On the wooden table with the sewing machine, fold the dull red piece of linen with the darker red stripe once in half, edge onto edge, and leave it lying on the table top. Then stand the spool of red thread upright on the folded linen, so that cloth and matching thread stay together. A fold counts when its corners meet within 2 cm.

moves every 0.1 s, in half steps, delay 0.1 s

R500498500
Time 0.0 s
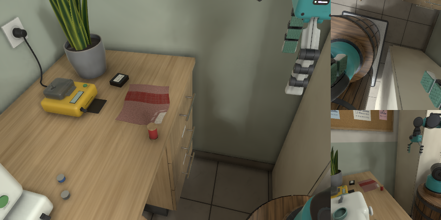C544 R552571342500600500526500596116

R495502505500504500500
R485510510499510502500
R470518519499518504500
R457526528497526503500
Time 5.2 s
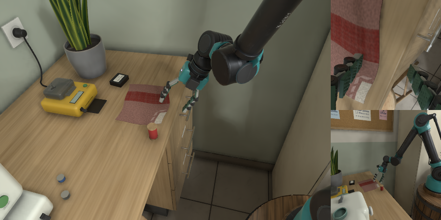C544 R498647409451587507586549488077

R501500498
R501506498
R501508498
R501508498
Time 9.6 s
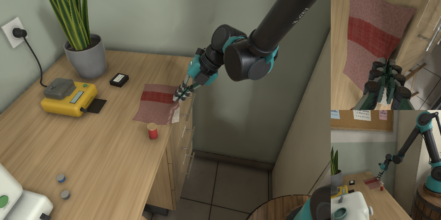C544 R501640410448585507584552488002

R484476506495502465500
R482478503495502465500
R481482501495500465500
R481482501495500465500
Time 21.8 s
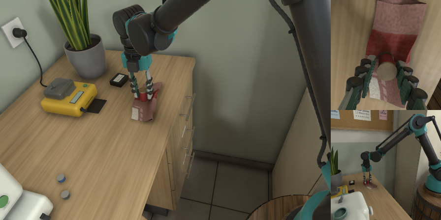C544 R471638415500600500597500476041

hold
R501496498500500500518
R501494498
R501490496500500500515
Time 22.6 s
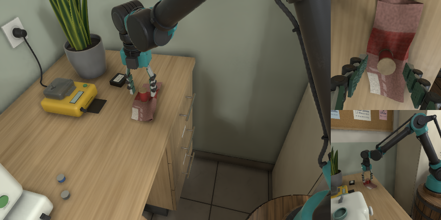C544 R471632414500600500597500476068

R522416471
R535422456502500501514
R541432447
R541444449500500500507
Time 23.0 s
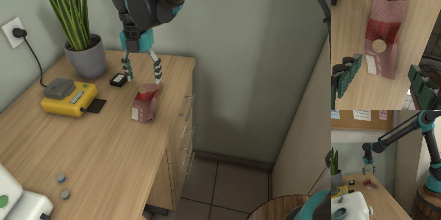C544 R477615407500600500597500476087

R531462461
R522476473
R512486487
R504494495
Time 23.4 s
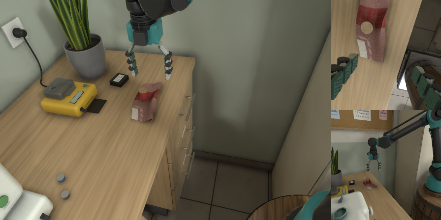C544 R483608400500600500597500476090

hold
hold
hold
hold
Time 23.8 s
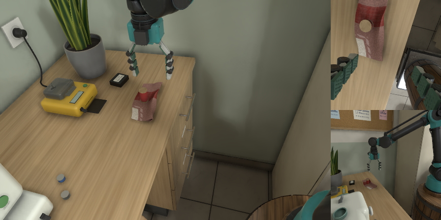C544 R483608400500600500597500476090

hold
hold
hold
hold
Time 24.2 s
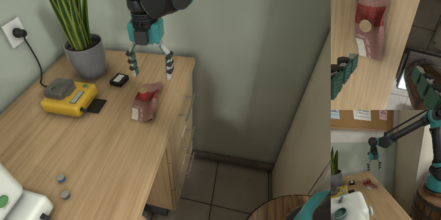C544 R483608400500600500597500476090

hold
hold
hold
hold
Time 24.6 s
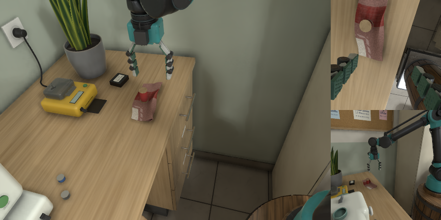C544 R483608400500600500597500476090

done
